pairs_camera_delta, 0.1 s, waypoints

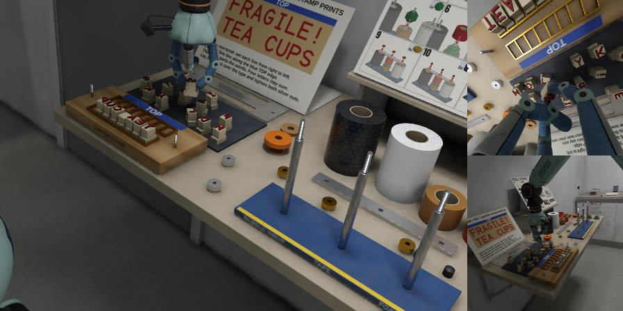R -87 -149 1079, -9 87 49, 16 -48 86, 27, tips 0 28 102, 15 8 147, -16 8 147. Base. Camera 589, 11 -82 -56

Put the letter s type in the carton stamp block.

position x=-96 y=-5 z=-16 rotation rx=-2.9 ry=-26.6 rz=-14.0 grip=-15 index index_x=-10 index_y=-1 index_z=-4 middle middle_x=+10 middle_y=-1 middle_z=-4 | base forward=-1 left=+0 turn_left=+0.0
